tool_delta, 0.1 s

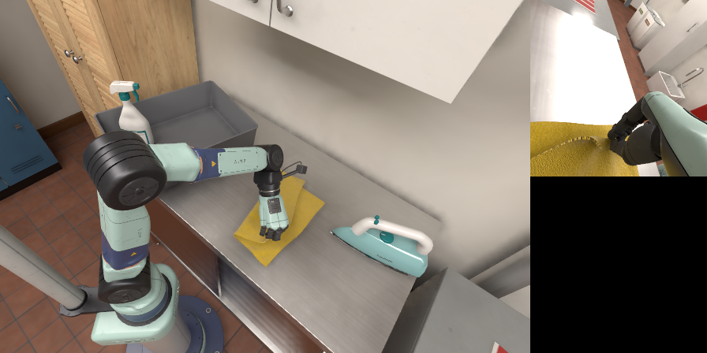R 95 746 420, 1 100 -3, 27 -3 -96, 0, tips 11 39 124, 21 50 125, 5 53 127, -13 47 122, -28 49 109. Camera 807, 6 76 65, 100 -8 0

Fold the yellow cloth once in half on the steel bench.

R487510510500499512500t507530486i498484492m500489494r500500500l500501500
